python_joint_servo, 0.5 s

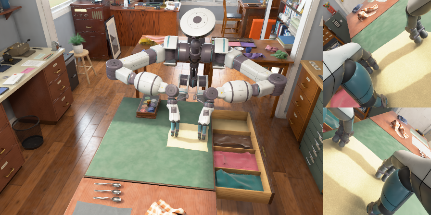R joints 122 47 -98 124 46 -72 78, 688 -89 827, 0 0 -100, 99 12 0, 73, tips 21 11 153, 30 105 155, 6 104 155. L joints 115 47 -90 123 45 -77 75, 696 85 828, 1 0 -100, -100 10 -1, 73, tips 21 -11 153, 30 -105 154, 6 -104 155. Torso joints 325. Base. Camera 1984 13 1849, -83 -12 -55, -14 99 0
right.servo_j([2.121, 0.828, -1.713, 2.158, 0.808, -1.263, 1.365])
right.gripper.move(0.073)
right.move_thumb(0.021, 0.011, 0.153)
right.move_index(0.030, 0.105, 0.155)
right.move_middle(0.006, 0.104, 0.155)
left.servo_j([2.002, 0.817, -1.570, 2.138, 0.784, -1.337, 1.315])
left.gripper.move(0.073)
left.move_thumb(0.021, -0.011, 0.153)
left.move_index(0.030, -0.105, 0.154)
left.move_middle(0.006, -0.104, 0.155)
torso.move(0.325)
base.move(0.000, 0.000, 0.000)

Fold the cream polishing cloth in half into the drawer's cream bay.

right.servo_j([2.107, 0.827, -1.715, 2.156, 0.792, -1.260, 1.370])
left.servo_j([1.991, 0.816, -1.573, 2.136, 0.770, -1.332, 1.318])
left.gripper.move(0.072)
left.move_thumb(0.021, -0.012, 0.153)
